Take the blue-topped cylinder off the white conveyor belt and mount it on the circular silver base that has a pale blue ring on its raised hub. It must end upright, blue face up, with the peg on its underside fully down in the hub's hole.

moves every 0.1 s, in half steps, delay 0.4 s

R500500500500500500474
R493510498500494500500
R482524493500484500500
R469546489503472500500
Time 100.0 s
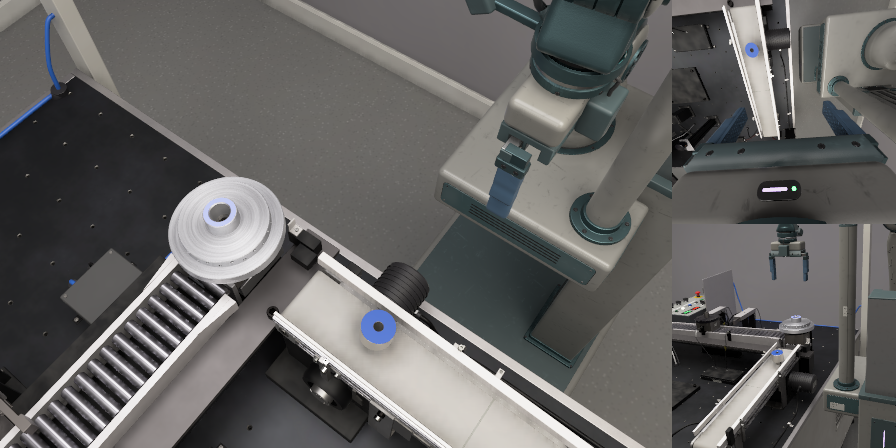C561 R542623337501600500561499579110e585572413

R458564484503460500500
R448582482503450500500
R440594480503442500500
R437604480503438500500
R440608480503436500500
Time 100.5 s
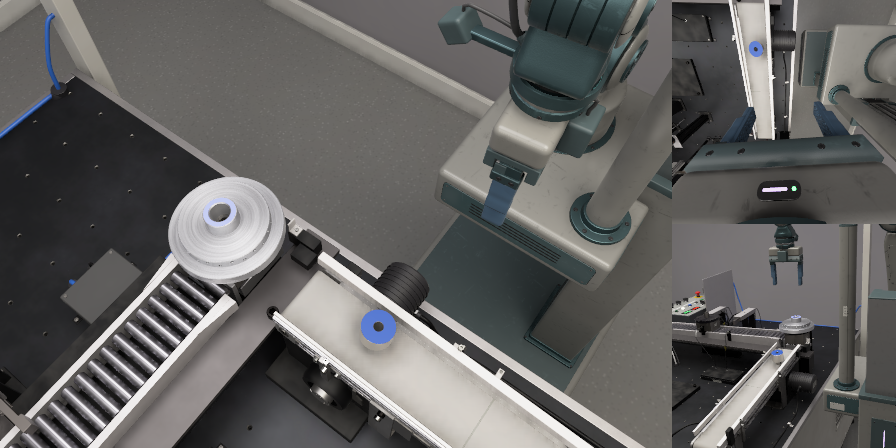C561 R538630335501600501549499587084e583572410

R445610481504436502500
R449612483504436502500
R454616482503434500500
R459618486503434500500
R466612488503438500500
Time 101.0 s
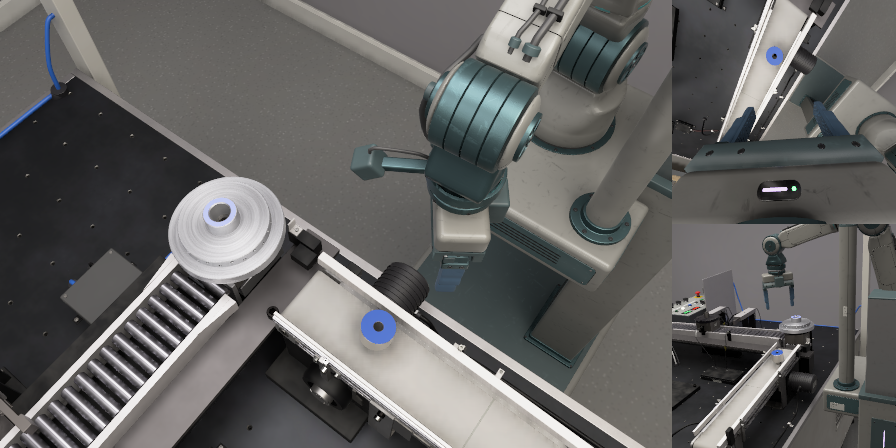C561 R522655330500600504498496600084e573575400

R473604491501444502500
R479592496501452502500e465528467
R486578501501460502500
R491560502501470502500
R494544502501478502500
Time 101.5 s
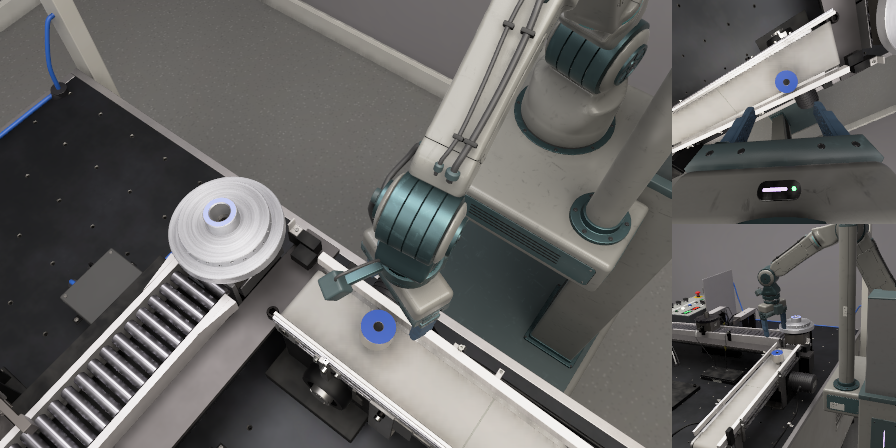C561 R512684325497600507445493583084e558583388

R495530504501484502500
R498516501500490500500
R498508501
hold
R500500500
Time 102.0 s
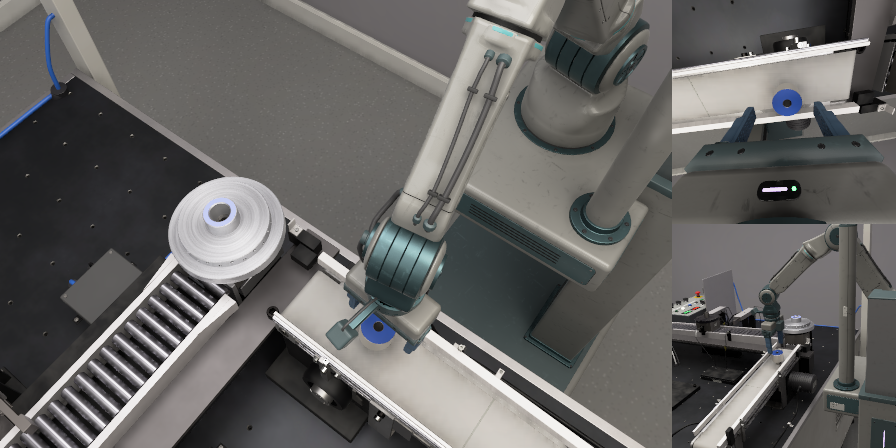C561 R509701325494600507423491564084e550589381

hold
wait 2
R498528504501500502500
R493554508
R495556506
R496536505498500501500
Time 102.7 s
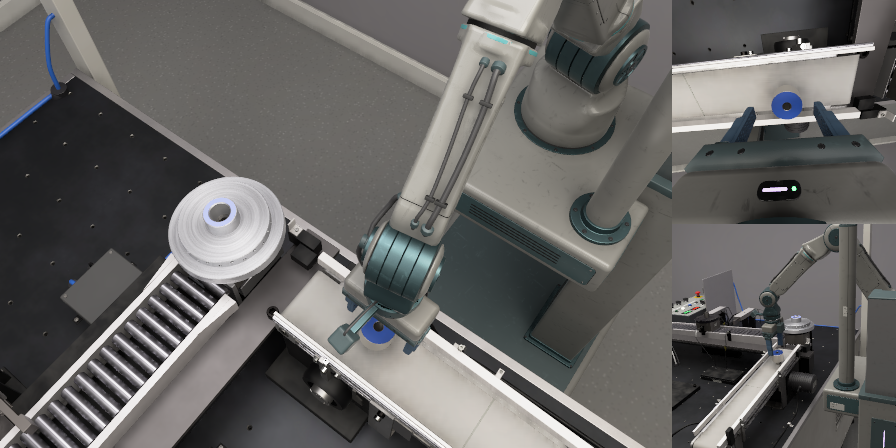C561 R508703325494600507422491561084e549589381

R502516503
hold
R500500500
R500498500500500500460
R500498500500500500460
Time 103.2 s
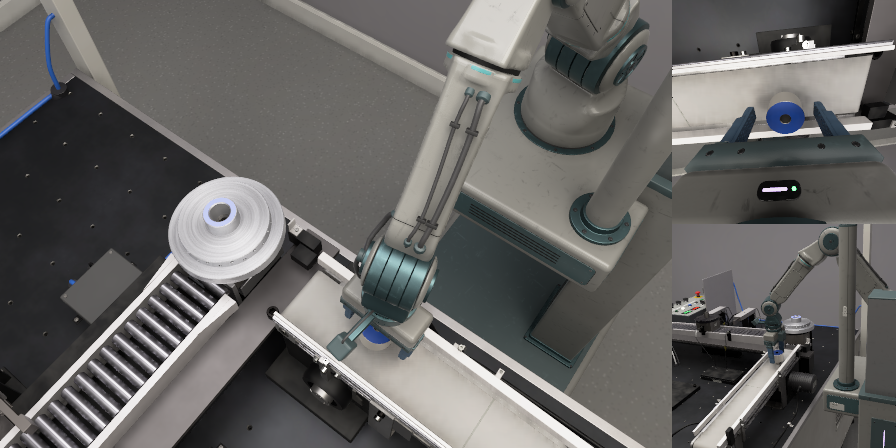C561 R507713326493600507422490561084e546593377

R500500500500500500460
R500500500500500500460
R501498502500500500490
R502484499500500500490
R502466499500500500490
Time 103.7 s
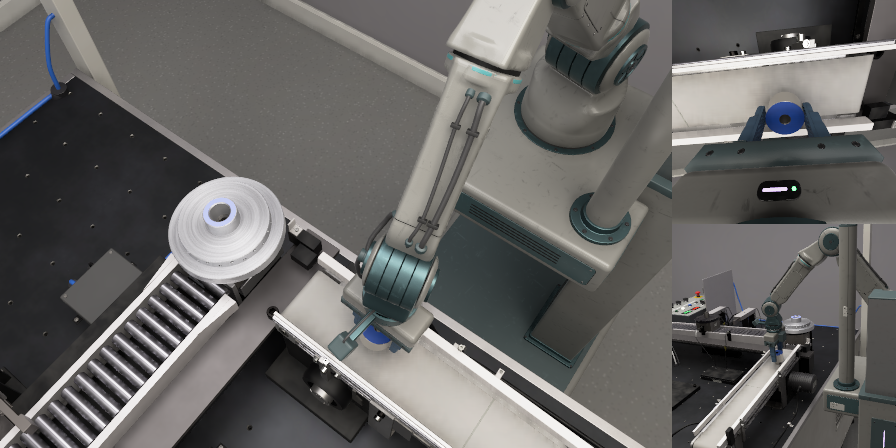C561 R507713326493600507422490561050e546593377

R500438500
R498416504
R490398510
R482394516
R475406519
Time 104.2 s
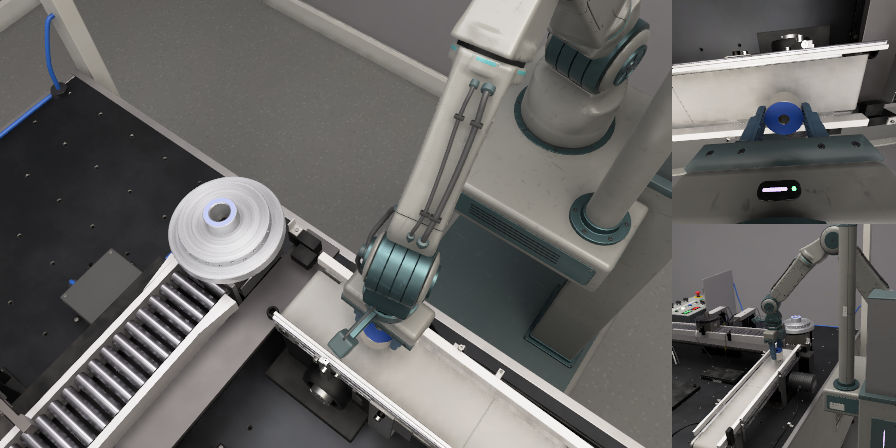C561 R508709326493600507422490561050e547592379

R473426523
R475452519
R480470513
R490486507
hold
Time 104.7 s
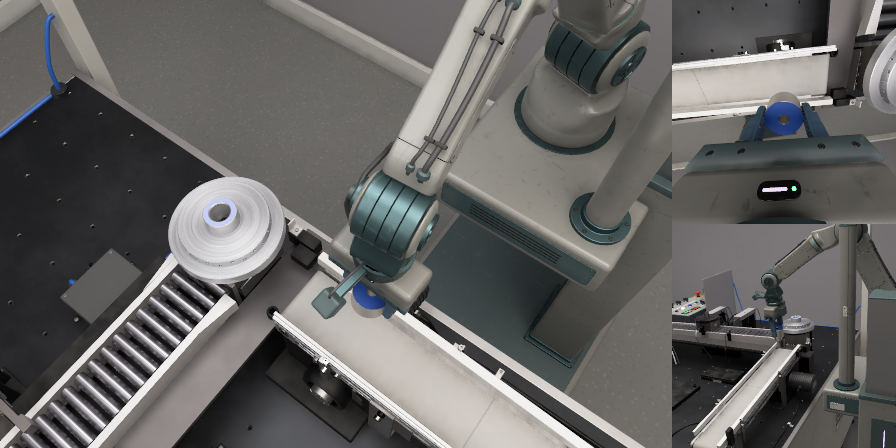C561 R504685329493600506422490561050e554584389

hold
R500500500
R496498501
R486486508
R471472515499500498500
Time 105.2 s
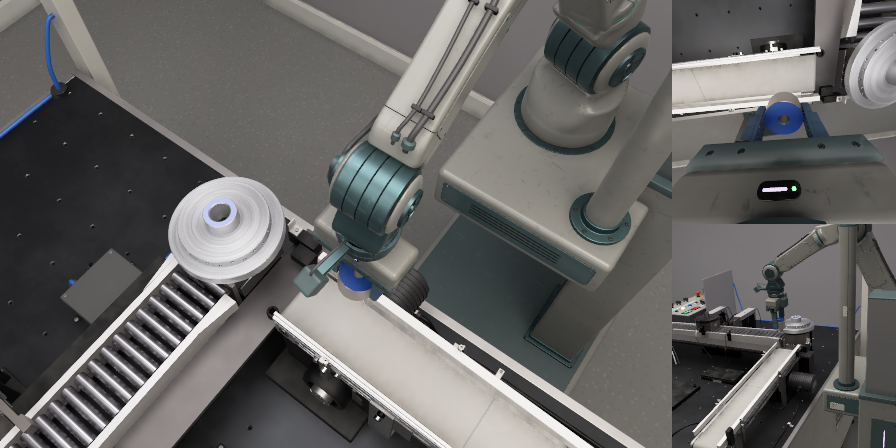C561 R500679332493600507422490561050e554583392

R454456525498500494500
R438446535497500492500
R423440544497500492500
R410440551497500492500
R398450555496500491500
R392462557496500491500
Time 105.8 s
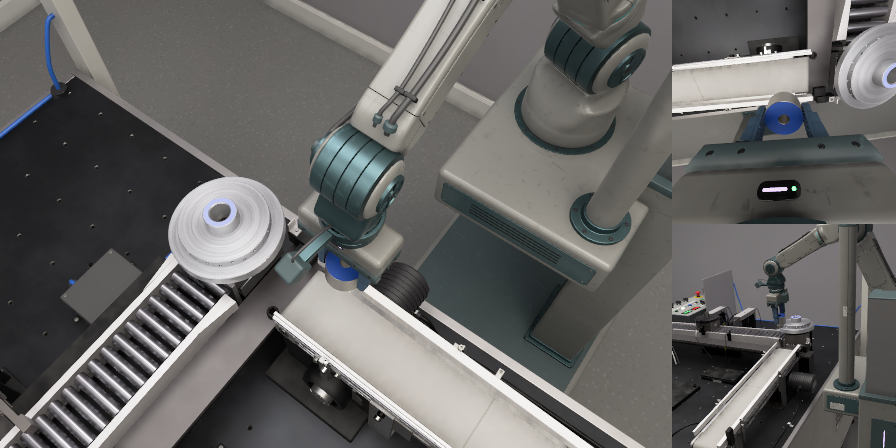C561 R495674334495600506421492561050e553583393

R398478558497500492500
R408490555496500495500
R421502545498500497500
R432510537
R449518529
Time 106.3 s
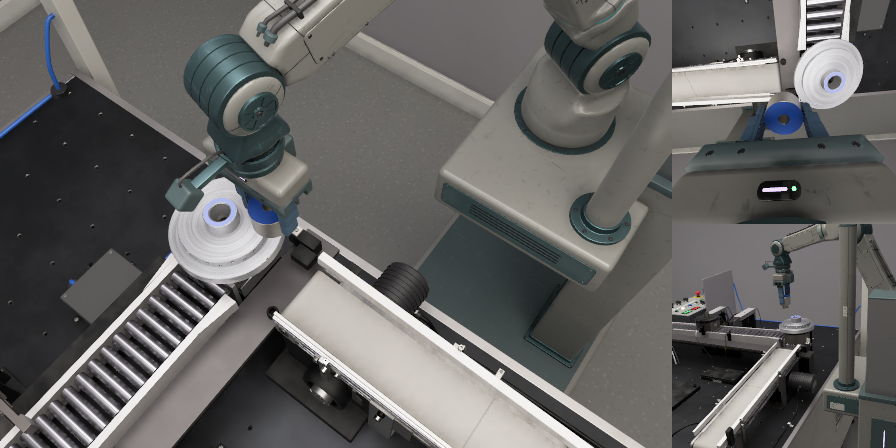C561 R472661347503600502421501561050e541587397

R464522522
R481520515
R490516507
R497510502
hold
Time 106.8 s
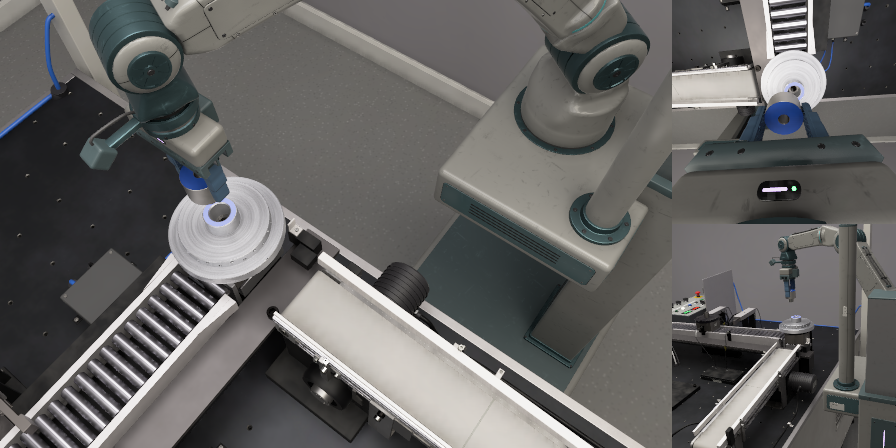C561 R452662358506600501421504561050e527597399

R500500500
hold
hold
R505512506
R508524511
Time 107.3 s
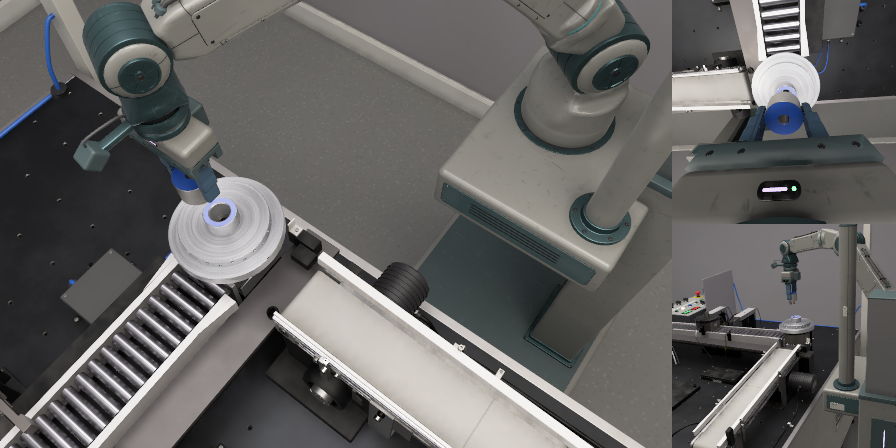C561 R449666360506600501421504561050e525599399

R511536514
R511538514
R507540510
R505538506
R502532503e498502494
R501526502
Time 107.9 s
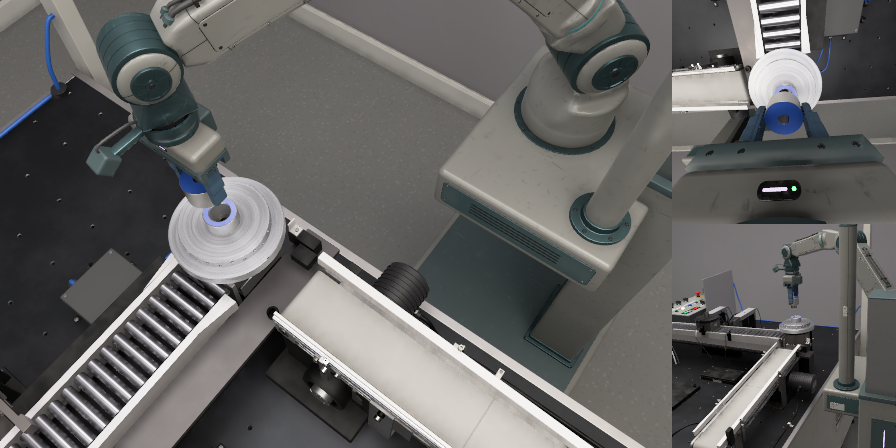C561 R450672362506600501421504561050e526598400

R500518500
R501516502
R501516502
R500520500
R502522499
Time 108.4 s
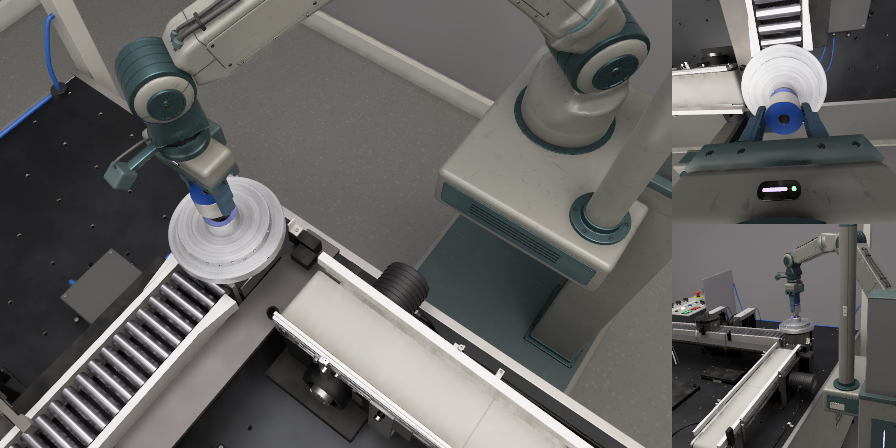C561 R451680363506600501421504561050e526598400

R502520499
R502510499
R500504500
hold
hold
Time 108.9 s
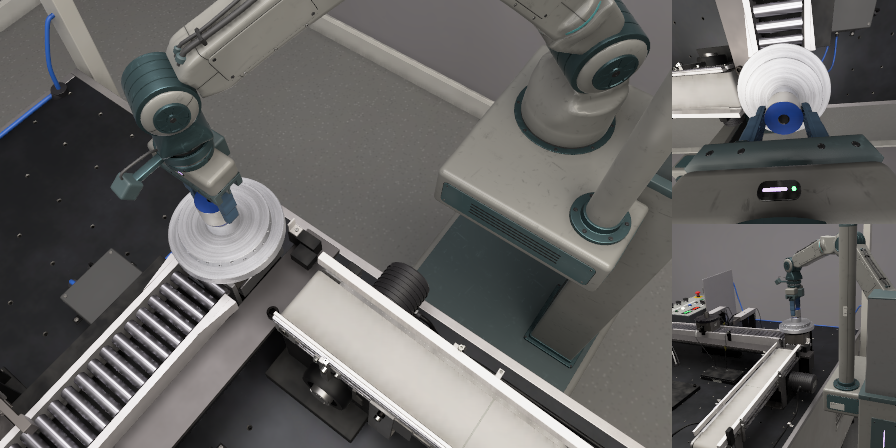C561 R452686363506600501421504561050e524599400

R500504500500500500528
hold
hold
hold
R501488502
R500472500
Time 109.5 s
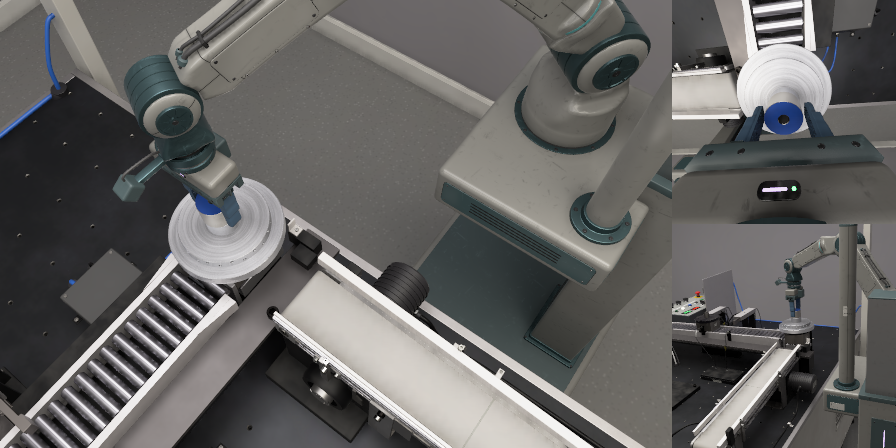C561 R452687363505600501421504561073e524599400

R498448501
R497428502
R495420504
R496422501
R497436500
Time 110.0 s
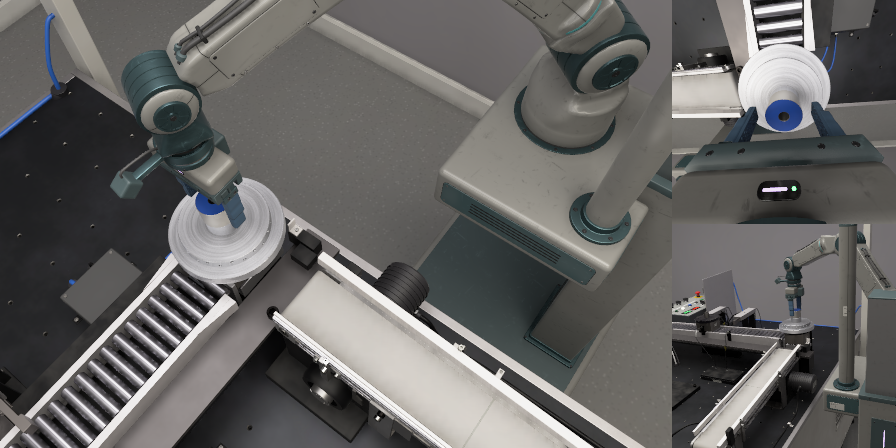C561 R452683363505600501421504561078e525599400

R497452500
R498470501
R500482500
R500492500
hold
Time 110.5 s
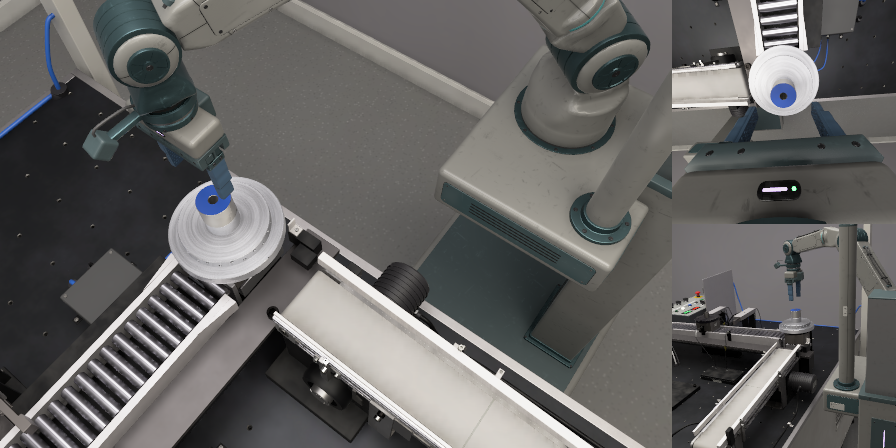C561 R451665363505600501421504561078e527596401

hold
hold
hold
hold
hold
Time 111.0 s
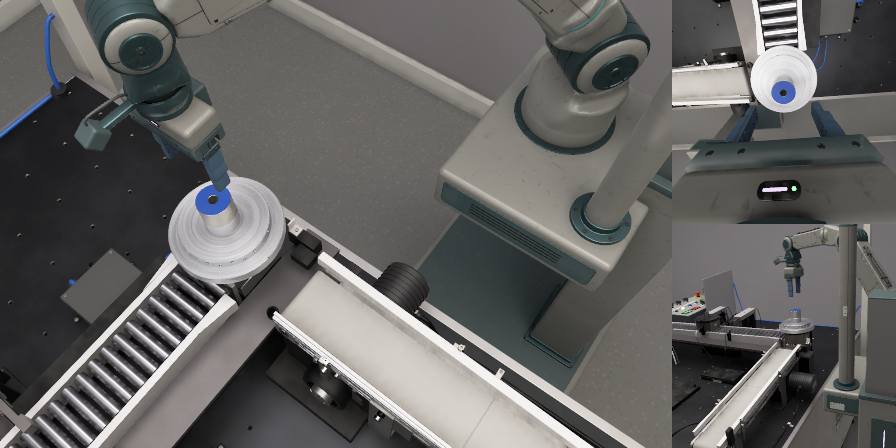C561 R450662363505600501421504561078e527596401

hold
hold
hold
hold
hold
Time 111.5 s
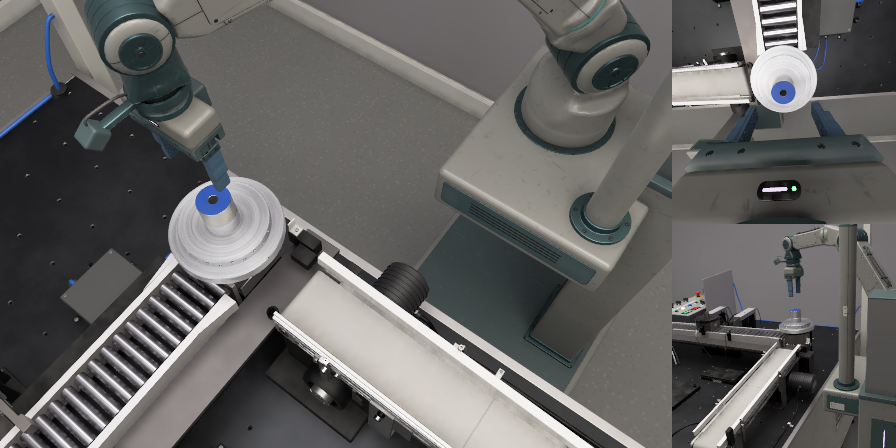C561 R450662363505600501421504561078e527596401

hold
hold
hold
hold
hold
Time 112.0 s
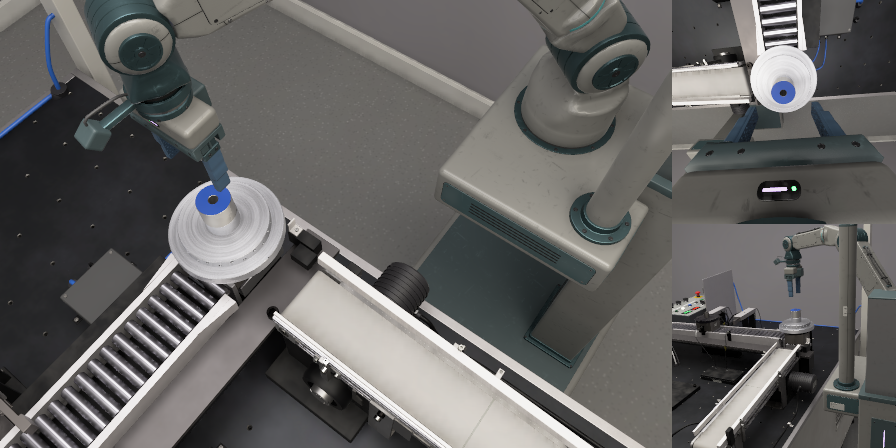C561 R450662363505600501421504561078e527596401

done
